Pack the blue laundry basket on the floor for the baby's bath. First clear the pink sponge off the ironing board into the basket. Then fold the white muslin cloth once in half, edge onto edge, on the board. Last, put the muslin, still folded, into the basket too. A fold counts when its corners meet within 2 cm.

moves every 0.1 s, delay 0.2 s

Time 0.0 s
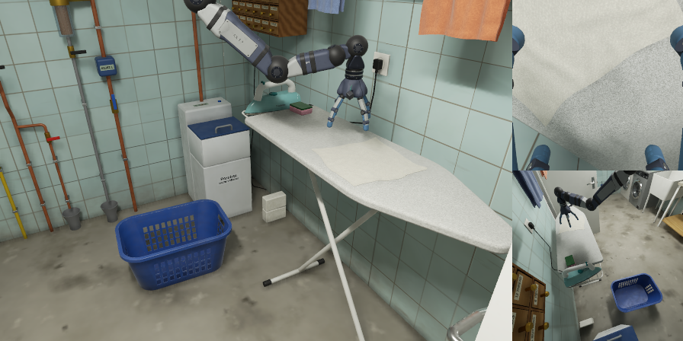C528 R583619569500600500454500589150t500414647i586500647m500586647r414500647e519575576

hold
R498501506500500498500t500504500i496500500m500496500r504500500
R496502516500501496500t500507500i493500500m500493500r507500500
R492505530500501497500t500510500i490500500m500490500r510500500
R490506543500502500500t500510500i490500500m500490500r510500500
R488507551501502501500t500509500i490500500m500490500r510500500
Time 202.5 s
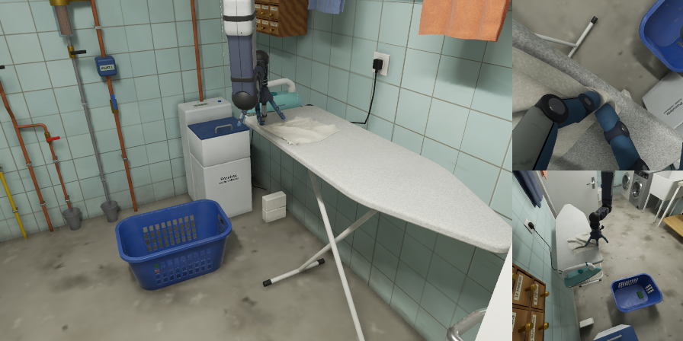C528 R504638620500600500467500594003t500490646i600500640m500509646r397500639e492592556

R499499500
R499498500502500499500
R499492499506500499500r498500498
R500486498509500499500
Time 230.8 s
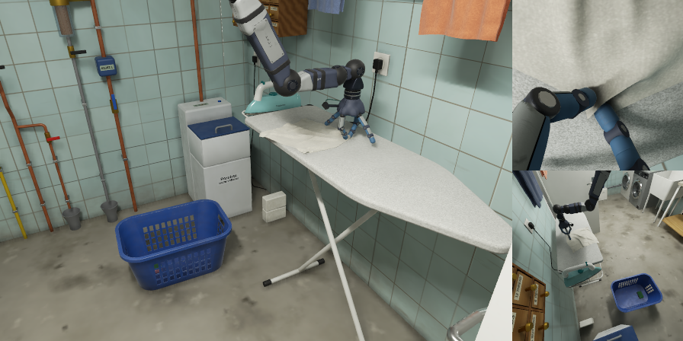C528 R588642589500600500581500559003t500487647i615500629m500506647r386500629e526583563

Rt500507497i499500501m500494495r501500501
Rt500511495i495500505m500491492r504500504
Ri492500507r506500505
Rr506500505
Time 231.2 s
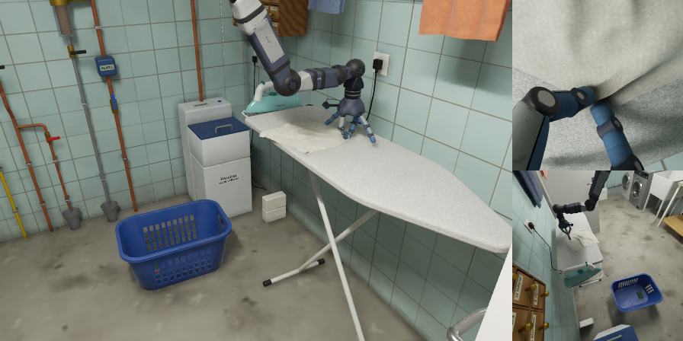C528 R589642589501600500581499559000t500487647i614500630m500503648r386500629e526583563

Ri494500505r506500505
Ri493500505r506500505
Rr507500505
Rr507500504
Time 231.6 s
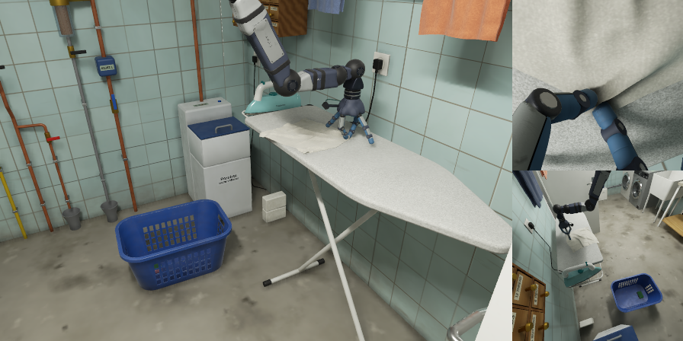C528 R588642589500600500581500559000t500488647i606500636m500504647r393500635e526583563

Ri497500502r507500504
Ri496500502r507500504
Rr507500504
Ri497500502r506500503
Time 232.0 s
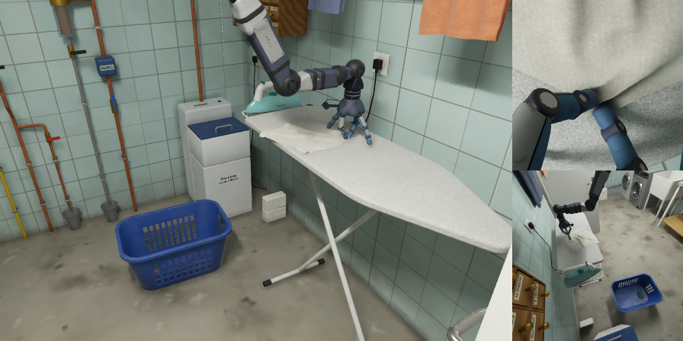C528 R588642589500600500581500559000t500488647i601500640m500504647r401500641e526583563

R498496501i496500502r504500502
R495480505500499500500r503500501
R492465511501497497500i498500501r503500501
R487461518503494493500i498500501
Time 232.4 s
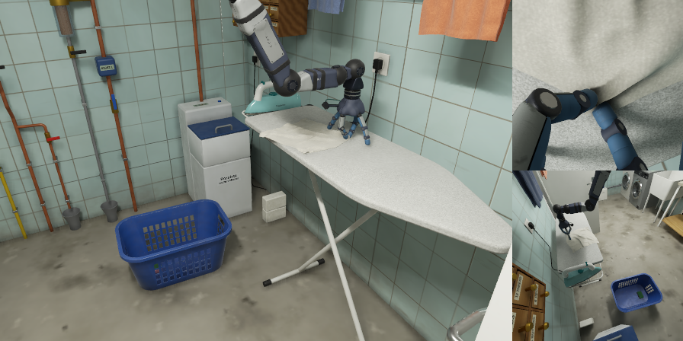C528 R588640589500600500580500559000t500489647i596500643m500504647r408500644e526583563

R481466523505492491500i498500501
R478472528505491491500
R476478532505492493500
R474484535504492496500i498500500
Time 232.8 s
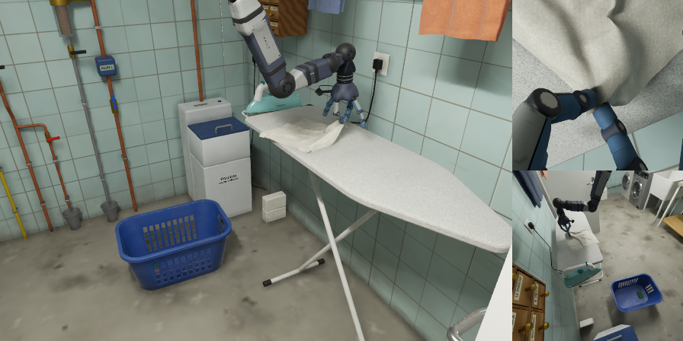C528 R582625597511599506574488566000t500489647i593500644m500504647r410500645e519586564

R473491535502491498500
R473498536501491500500i498500501
R474505536500491502500
R476512535498492504500
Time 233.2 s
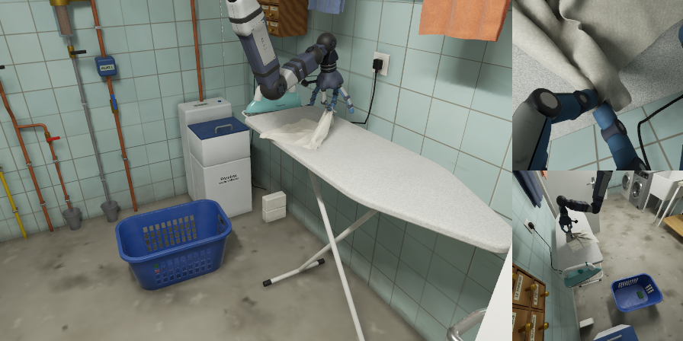C528 R572619610516598511566481573000t500489647i591500644m500504647r410500645e514587567

R479518531496492506500
R484519523495493506500i499500500
R489518516494494506500
R492519511494495506500
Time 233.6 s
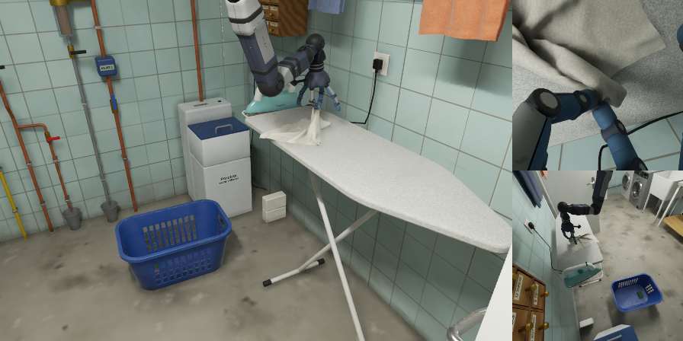C528 R562624625509599509557487581000t500489647i590500645m500504647r410500645e513585573

R495520508496497505500
R496522506497499503500
R497520504
R498511502
